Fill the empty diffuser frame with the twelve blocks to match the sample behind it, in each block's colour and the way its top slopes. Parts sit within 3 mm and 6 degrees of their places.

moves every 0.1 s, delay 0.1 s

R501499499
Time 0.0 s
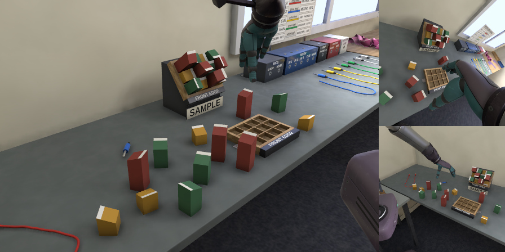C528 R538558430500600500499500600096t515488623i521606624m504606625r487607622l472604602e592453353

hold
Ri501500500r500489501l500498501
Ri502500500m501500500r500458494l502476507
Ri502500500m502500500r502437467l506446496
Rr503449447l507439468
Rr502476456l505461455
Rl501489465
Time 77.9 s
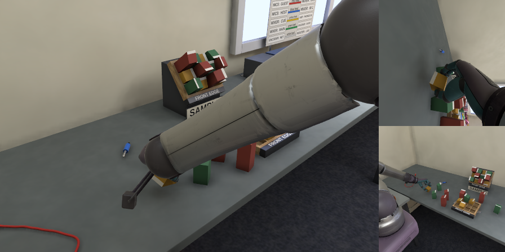C528 R489612399530584544432486572033t515522624i524570625m506570625r490542556l478541551e543513311

R502497503485505520500
R502497502485505520500t502522494m500490497
R501497503485506520500
R501498502486508520500
R501498502487510519500t501521495
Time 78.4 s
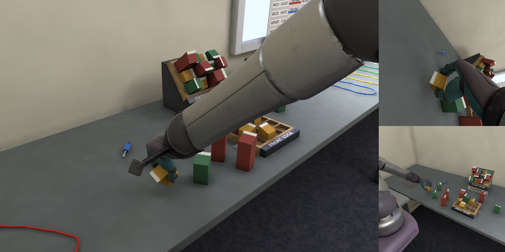C528 R488612399506597523443485581033t515523624i524570625m507571625r490543556l478541551e544506316

R499499500490513516500
R497499500494517513500
R496499499497520512500
R496499499499520512500t502519495m499491497
R497499499499519515500
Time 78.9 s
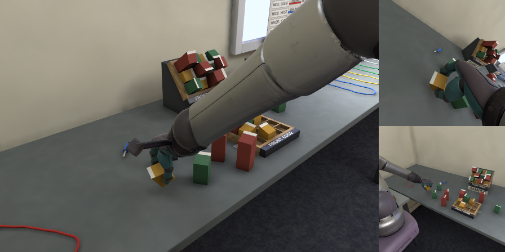C528 R486612399490598515467483593033t515523624i524570625m507571625r490543556l478541551e544508314

R498500499498517517500i499491498
R498500500496515520500
R499500500495513521500
R500500500493512522500
R500500500493511522500
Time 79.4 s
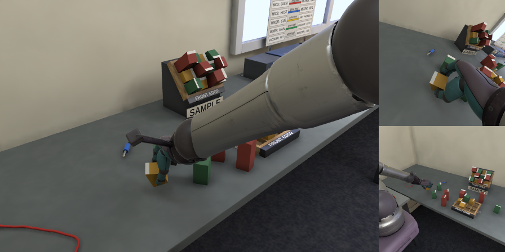C528 R484612399467593513492483598033t515523624i524570625m506571625r490543556l478541551e545515307

R499500501491511521500
R499501500491511520500
R498502500491511516500
R498503500492511512500
R499507500494508507500
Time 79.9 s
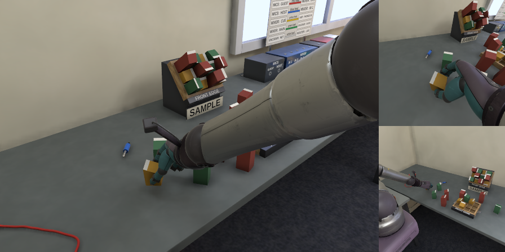C528 R482613399446583510511496599033t515523624i524570625m506571625r490543556l478541551e545517307

R500511500
R501511500
R501508500
hold
hold
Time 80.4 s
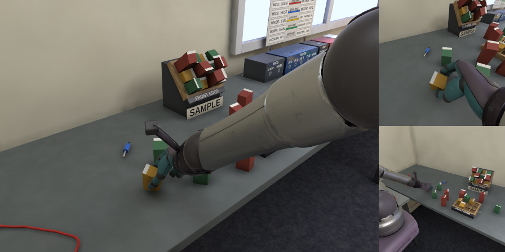C528 R481616399444582509515499599033t515523624i524570625m506571625r490543556l478541551e544520308

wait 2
R502504500499500501500
R502508499498500501500
R502510499
R501507499
R501505500
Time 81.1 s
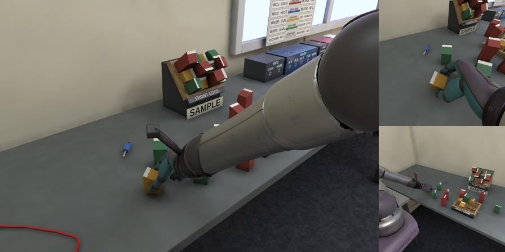C528 R482619398443582508515501599033t515523624i524570625m506571625r490543556l478541551e543521309

R501503500
hold
hold
hold
Rt501515496i499493498m500493498
Rt500505499i500498499m500498499
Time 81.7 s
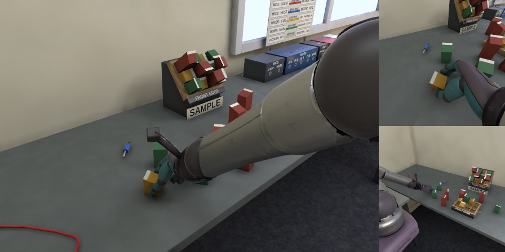C528 R482620398443582508515501599033t515523624i524570625m506571625r490543556l478541551e543522309

Rt500499500i500501500m500501500
Rt500497500i500503500m500503500
Rt500495500i500505500m500505500
Rt500484500i500517500m500517500r500500503l500500503
Ri500514500m500514500r500499504l500499503
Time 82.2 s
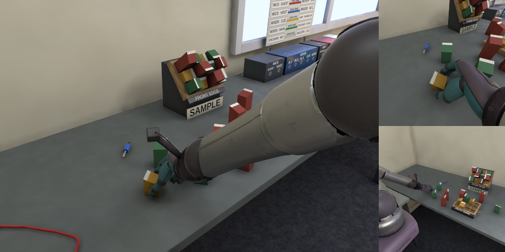C528 R482620398443582508515501599042t515518624i524575625m506575625r490543556l478541551e543522309

Rt500490500r500498507l501498506
Rr500499504l500499504
Rr500500504l500500503
R501498500r500500502l500500502
R503490500r500500502
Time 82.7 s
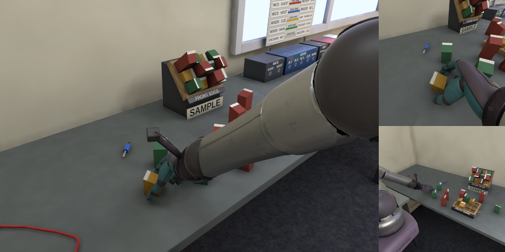C528 R482620398443582508515501599067t515505624i524588625m506588625r490541564l478540557e543522309

R505480499r500500502
R507469499r500500502l500500501
R509464498r500499501
R508465499
R507471499
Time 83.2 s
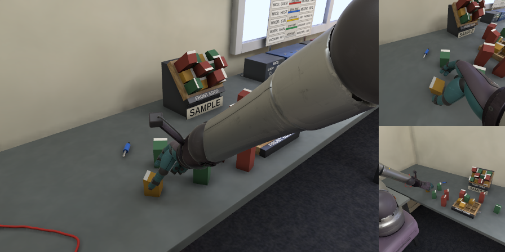C528 R484609398443582508515501599067t515505624i524588625m506588625r490540566l478540559e545511308

R505481500l501499501
hold
hold
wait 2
R500499500500500497500t501503500i500498500m500498500
R499499500499500494500t501513500i500493500m500494499r500500498l500501498
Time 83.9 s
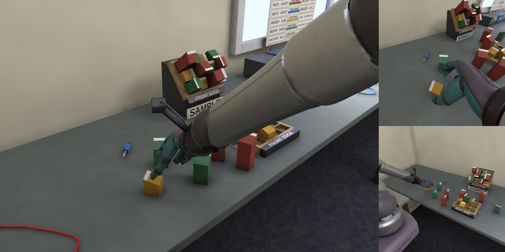C528 R485605398443582508515501599066t515506624i524587625m506587625r490540566l479539560e547507308

R498498500498500489500t500505500i500497500m500498500r499500500l500501500
R497498501498500486500t501515499i499491500m500492499r500501498l500501498e497487518
R497498501498500483500t500496500i500501500m500500501r500500501l500500501
R497498502498500481500
R497498501497500479500t499492500
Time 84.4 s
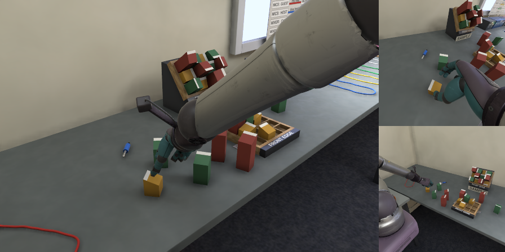C528 R484605398458591506515501599051t516515624i523581625m506582625r490540565l479540559e546502315

R497498501497500479500m500501500
R496498501497500479500
R496499500497500480500
R496499500497500481500
R497499500497500484500
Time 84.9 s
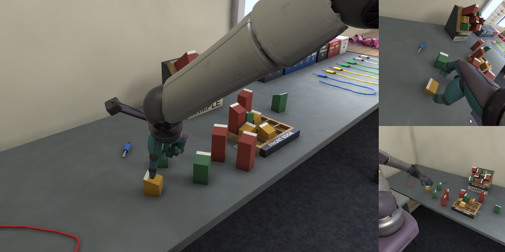C528 R483605398487599502516500599059t515510624i524584625m506583626r490540566l479539560e543502324

R495500501498500489500
R493502502
R493503502
R495503501
R499502500500500500500
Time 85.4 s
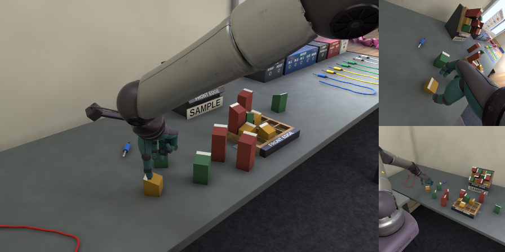C528 R481606399500600500516500599059t515510624i524584625m506583626r490540566l479539560e541506328

hold
hold
hold
R501507500500499500500
R501516500
R501524500
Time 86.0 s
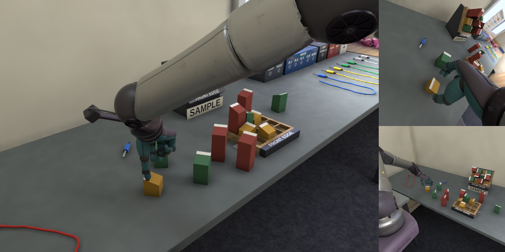C528 R480608399500600500515500599059t515510624i524584625m506583626r490540566l479539560e540508329

R501526500
R501522500
R501515500
hold
hold
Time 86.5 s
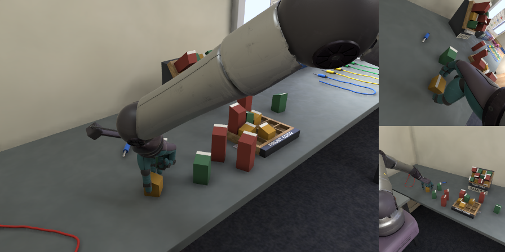C528 R480617399500600500515500599059t515510624i524584625m506583626r490540566l479539560e538514329

hold
hold
Rt500513500i500488500m500488500
hold
Rt500512500i500488500m500488500
Rt500502500i500499500m500498499
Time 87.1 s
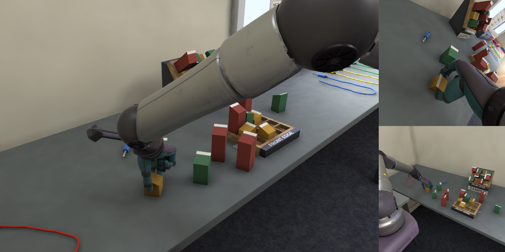C528 R480617399500600500515500599036t515521624i524572625m506572626r490540566l479539560e538514329

Rt501506499i500498500m500497499r500500498l500500498
Rt501513497i499495499m500494498r500500497
Rt501516496i499492498m500492497l501500497
Rt501516496i499491498m499490497r500500497
R501494499i499491498r500500497l501501498
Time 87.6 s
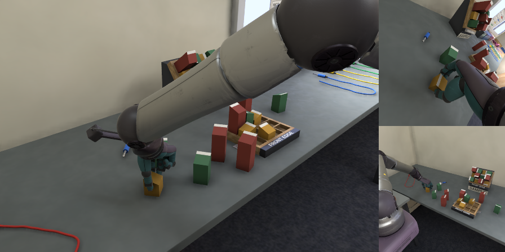C528 R480617399500600500515500599033t515523624i523571625m506571625r490540562l479539556e538514329

R501484499l501501498
R502471499500499500500m500492498r500500497l500500498
R502459500500497500500l500500498
R504451501500493500500
R507450505499486500500r500501498l500501498
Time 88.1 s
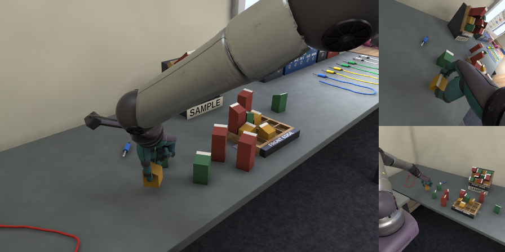C528 R480606398500600500512500599033t515523624i523571625m506571625r490540559l479540554e541505328

R513453509498480500500
R520459515497477500500
R527466519496476500500t500516497r499501499l500501498
R533474523495476499500
R536481525494476499500
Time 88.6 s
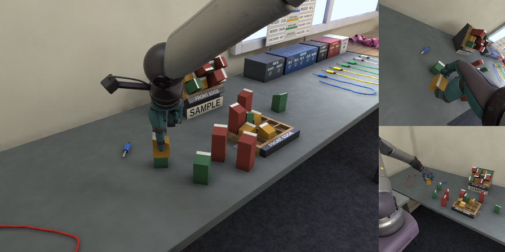C528 R488590404501600496481505598033t515523624i523571625m506571625r490541557l478542551e551484335

R537486527494477498500r500501499
R538491528494477498500
R538494528494477498500
R538496528494477497500
R538497528494476497500
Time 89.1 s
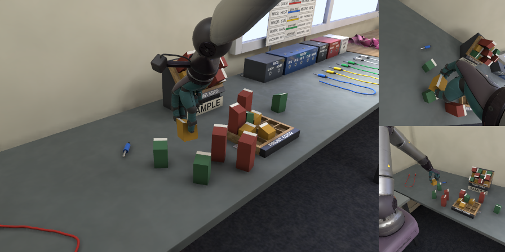C528 R504586416507599488450514586033t514523624i523571625m506571625r490542556l478542551e564470358

R538498528494476497500
R538499528495476497500
R538498528496476497500
R538498528497476497500
R539499528498476498500
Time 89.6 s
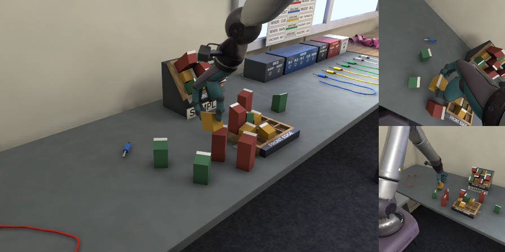C528 R519586427517598486425522563033t514523624i523571625m506571625r490542556l478542551e583466383

R540499528499476499500
R540499528501476500500
R540499528502476501500
R540499527503476501500
R540499527504476502500
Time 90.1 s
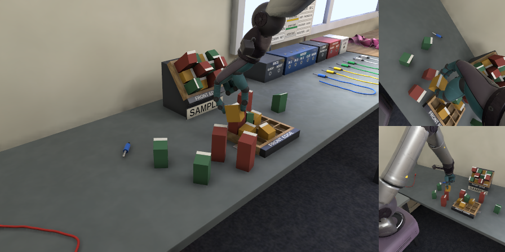C528 R535586439522597494409522534033t514523624i523571625m506571625r490542556l478542551e603469399

R540499526505476503500
R540499526505476504500
R539499526505476504500
R539499526505477504500
R539499526505477504500
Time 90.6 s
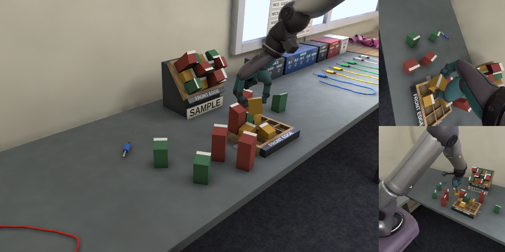C528 R551586451517598508401516502033t514523624i523571625m506571625r490542556l478542551e626476409

R539501525504476505500
R539503525503476504500
R539506525503476504500
R538509525502476503500
R536514524502476502500
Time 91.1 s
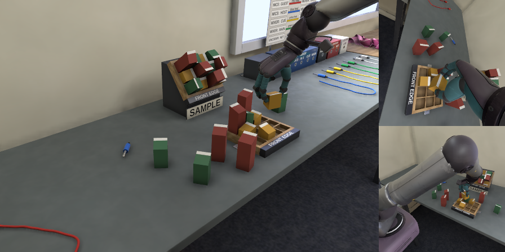C528 R568588463506598517406511466033t514523624i523571625m506571625r490542556l478542551e645488415

R533521523501476500500
R529529520501476499500
R522534515501477498500
R514534509500480497500
R507530504500485497500e493529513
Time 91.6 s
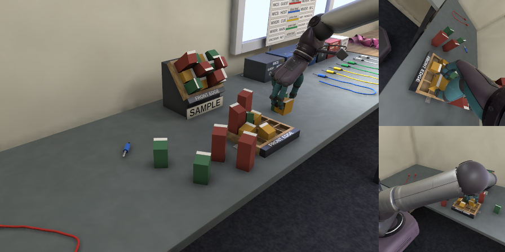C528 R578600471501598519422513438033t514523624i523571625m506571625r490542556l478542551e649504422

R504525500500491498500e495522509
R501518499
R501512499
R500506499
hold
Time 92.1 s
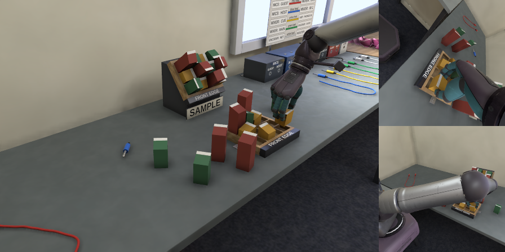C528 R578607471501598519426514434033t514523624i523571625m506571625r490542556l478542551e648510424

hold
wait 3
R499499498
hold
R499499498
hold
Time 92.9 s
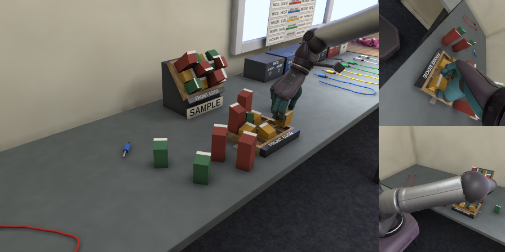C528 R578607470501598519426514434033t514523624i523571625m506571625r490542556l478542551e648510424

hold
R500502499500499500500
R500505499501499499500
R500508499
R500508498
R502506496
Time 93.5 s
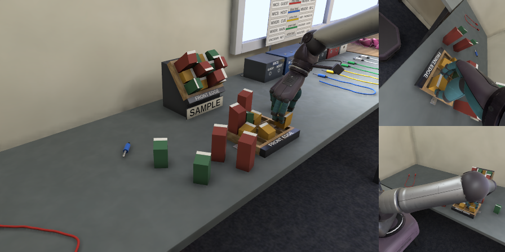C528 R578609471502598520427515434033t514523624i523571625m506571625r490542556l478542551e647511425

R503503494499500499500
R500501495496500497500
R497500497491500496500
R497502502485500499500
R500504505482500502500
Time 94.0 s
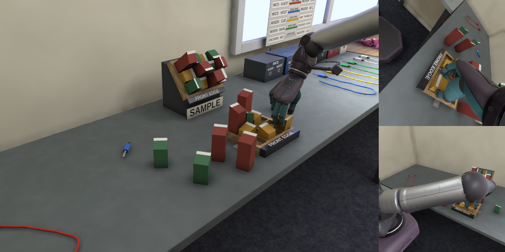C528 R578610470505599512427512433033t514522624i523570625m506570625r490542556l478542551e644514426

R501505506486500504500
R501505504t502517496i500494499r500501499
R500505502498500502500
R500506500
hold
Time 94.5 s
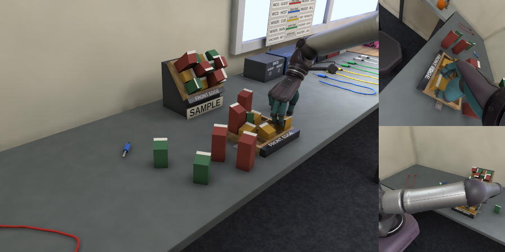C528 R578613471501600500427501432033t515523624i524571625m506571625r490543556l478542550e641522429

R500503499
hold
hold
hold
R500500499t500509498i500496499m500496499
Rt500499500i500499500m500499500
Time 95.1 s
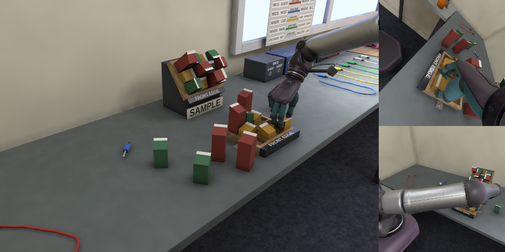C528 R578614471501600500427501432034t515522624i524571625m506571625r490543556l478542550e641523429

Rt500498500i500502500m500502500
R500497499t500496500i500505500m500504500
R499488498500498500500t500491500i500511500m500511500r500499502l500499501
R497478496500497500500t500489500i500511500m500512500r500498506l501498505
R491466491500494500500t501492500m500508500r500499504l500499504
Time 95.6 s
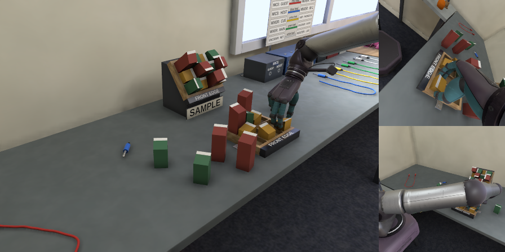C528 R578611471501600500428501431052t514513625i524581625m506581625r490542558l478541552e641521429

R484460484500493500500r500497504l501498504
R473459475500491500500r500499505l500499504
R463464466500490501500l501499504
R455472459500490501500t500501500e485480498
R451480455500490501500r500500502l500500502
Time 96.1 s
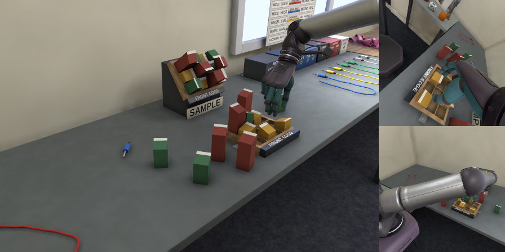C528 R566596461500600500437500423059t515509625i524584625m506583625r490540565l479539558e637510427

R450487453500489500500r500500501l500500501
R449492452500489500500
R449495452500489500500
R449495453500490500500
R450495453500490500500
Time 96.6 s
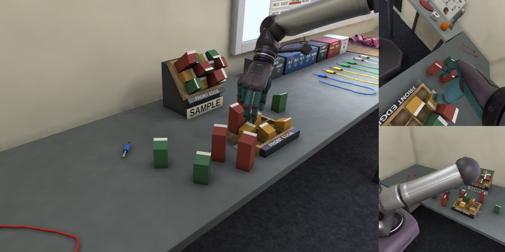C528 R545593442501600500449501414058t515510625i524584625m506583625r490540566l479539559e625506427

R450496452499490501500
R449497452499489501500
R448497453500489501500e457506498
R449498453500489500500
R451501454500490500500
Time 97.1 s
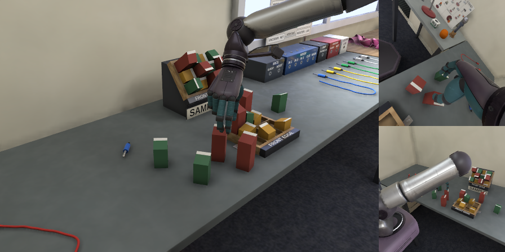C528 R524592422500600500463500407058t515510625i524584625m506583625r490540566l479539559e608506426

R459509459500491500500
R467516468500492501500
R480521479500494501500
R489520489500496501500
R496515496
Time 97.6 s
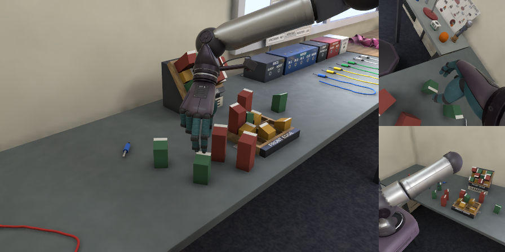C528 R511598410500600500473500404058t515510625i524584625m506583625r490540566l479539559e594512424

R499509498500498500500
hold
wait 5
R502499500
hold
hold
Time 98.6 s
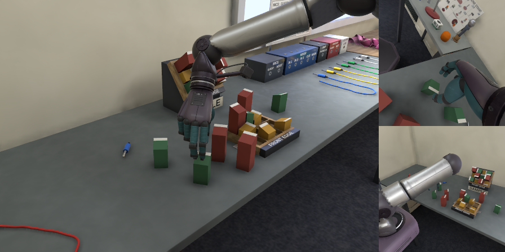C528 R510600410500600500475500403058t515510625i524584625m506583625r490540566l479539559e593513424

R501508501
R501518501
R502526501
R502528500
R502523499
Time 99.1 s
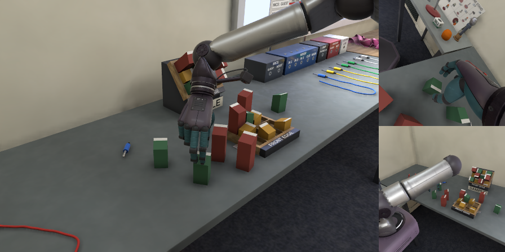C528 R510606410500600500475500403058t515510625i524584625m506583625r490540566l479539559e592517425

R501516499
R501508499
hold
hold
hold
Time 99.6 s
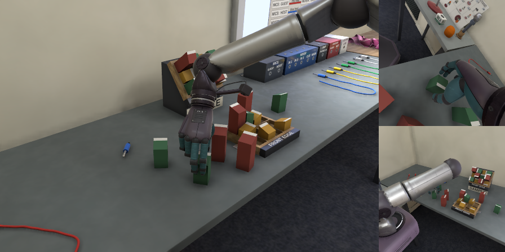C528 R511612410500600500475500403058t515510625i524584625m506583625r490540566l479539559e591520425

Rt500506500i500494500m500494500
Rt500512500i500488500m500488500
Ri500488500m500488500
Ri500493500m500497500
Rt500504499m500498499
Rt500510498i499496499m500495498r500501498l500501498
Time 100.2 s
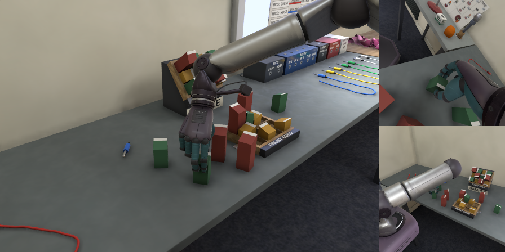C528 R511612410500600500475500403037t515521625i524572625m506573626r490540566l479539559e591520425

Rt501516496i499492498m500491497r500500497l501500497
Rr500500497l501501497
R501498500t501516496i499491498m500491498r500500497l501501497
R501489500r500500497
R501478500500501500500r500500497l500500498
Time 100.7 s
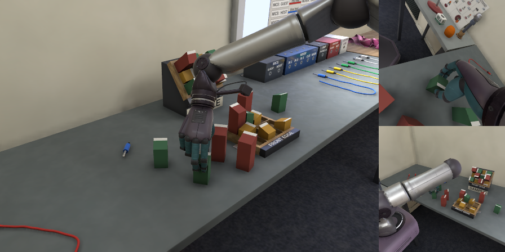C528 R511611410500600500475500403033t515523624i524571625m507571625r490540562l479540556e591520425

R501467500500505500500r500500497l500500498
R502462501500511500500e517476500
R506459506500517501500r500501497l500501498
R510460512500521500500
R515462518500523500500
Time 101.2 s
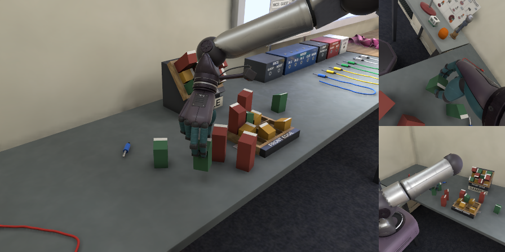C528 R512596412500600500460500408033t515523624i524571625m507571625r490541557l479541552e599509425

R518467523500524500500r499501499l500501499
R521472527500524500500
R524477531500524500500
R525481533500524500500t502515497r500502499
R526485535500525500500
